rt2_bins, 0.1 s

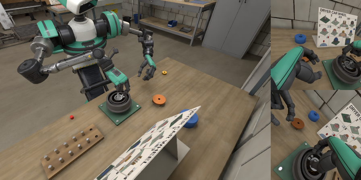R 551 3 981, 0 0 -100, 91 42 0, 24, tips 15 27 124, 23 65 125, 7 67 125, -10 41 59, -22 41 53. L 525 157 992, 13 -73 -67, -98 -17 0, 28, tips 15 -25 124, 24 -68 125, 6 -68 125, -10 -41 66, -22 -40 60. Base. Camera 1032 -234 1471, -61 41 -68, 56 83 0

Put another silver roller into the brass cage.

0 131 118 133 128 128 123 180 128 128 128 128 127 128 128 128 128 128 128 128 128 128 129 128 128 128 128 128 128 180 128 128 128 128 128 128 128 128 128 128 128 128 128 128 128 128 128 128
